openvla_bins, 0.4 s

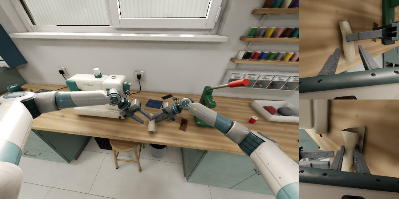R 24 146 731, -76 47 44, 64 64 42, 29. L -23 132 676, 62 56 54, 78 -45 -43, 60. Base. Camera 588, 0 -80 -61

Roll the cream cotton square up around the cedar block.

128 128 128 128 126 129 50 128 128 128 128 128 128 120 128 128 128
